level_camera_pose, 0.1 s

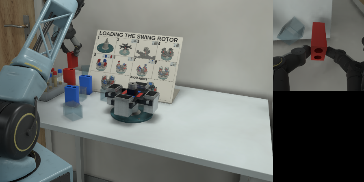R -333 391 1575, 18 92 35, -88 0 47, 26, tips 0 -27 175, 30 97 176, 0 23 178, -30 108 170. Base. Camera 514, 1 36 93, 100 -3 0
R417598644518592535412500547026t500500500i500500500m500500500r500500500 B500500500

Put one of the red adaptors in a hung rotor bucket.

R416590640518592534412500547012t500507498m500489497
